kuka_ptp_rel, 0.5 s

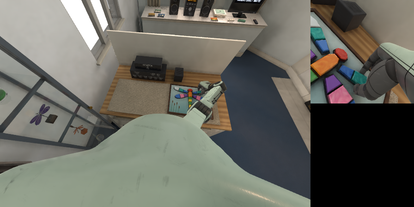R joints 38 46 35 33 -59 -62, 706 -351 40, 0 0 -100, 98 22 0, 17, tips 19 31 149, 20 80 150, 8 54 76, -13 51 67. Torso joints 685. Camera 94 7 866, 47 5 -88, 12 -99 0

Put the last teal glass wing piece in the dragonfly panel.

PTP_REL {A1 0.56, A2 -3.00, A3 10.25, A4 -1.97, A5 -6.10, A6 4.22}
GRIP(20.2)
SET_thumb({thumb_x -0.1, thumb_y -1.8, thumb_z 0.0})
SET_index({index_x -1.0, index_y 2.0, index_z -0.1})
SET_middle({middle_x 0.0, middle_y -0.2, middle_z 6.3})
SET_ring({ring_x 0.0, ring_y -2.1, ring_z 6.4})
